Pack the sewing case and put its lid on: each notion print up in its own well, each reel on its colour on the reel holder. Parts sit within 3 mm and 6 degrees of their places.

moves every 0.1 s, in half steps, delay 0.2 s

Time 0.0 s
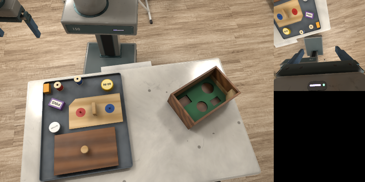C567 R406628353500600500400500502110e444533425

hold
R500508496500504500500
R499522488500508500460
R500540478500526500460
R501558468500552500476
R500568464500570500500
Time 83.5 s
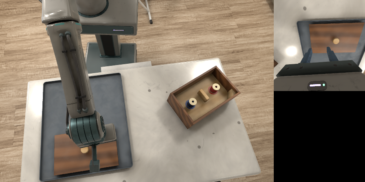C567 R470671273500600501402501480051e455577352

R454528477
R479530488
R492520495
R500512500
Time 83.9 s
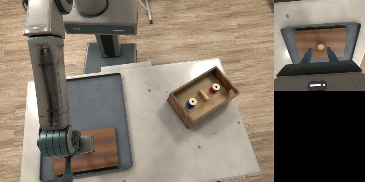C567 R455674266501600500402501482051e448584348

hold
hold
hold
R501512508500504500500
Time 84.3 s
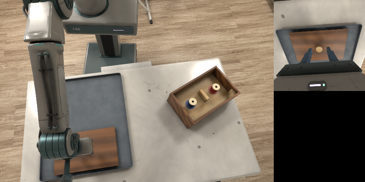C567 R454677265501600500402501482051e447586347

R500526516500506500500
R500538516
R499538508
R500534502
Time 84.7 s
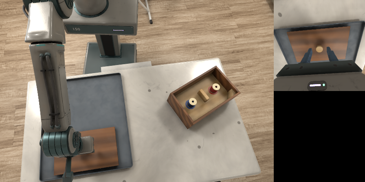C567 R454681267501600500401501485051e448585347

R500522500
R500512500
hold
hold
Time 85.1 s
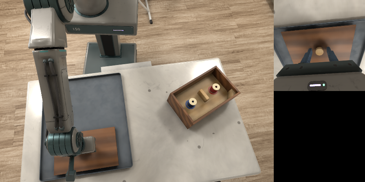C567 R454687268501600500401501485051e448587346

hold
R500498500500500500460
R500498500500500500460
R500500500500500500465
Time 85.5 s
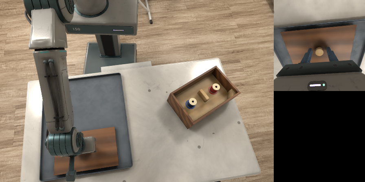C567 R454687268501600500401501485049e448588346

hold
R500490502
R500472502
R512450505
R533432513
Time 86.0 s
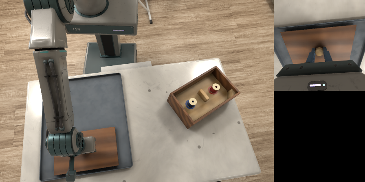C567 R454687268501600500401501485027e448587346

R562434526500496500500
R585452537500494500500
R600470544502490500500
R604474545502488500500
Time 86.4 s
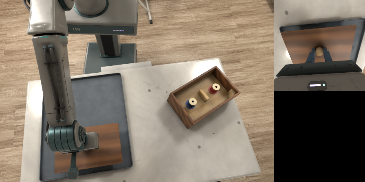C567 R461675270501600500401501484027e451579351

R604472545500488500500
R604472545500488500500
R606474545500488500500
R606476545500488500500
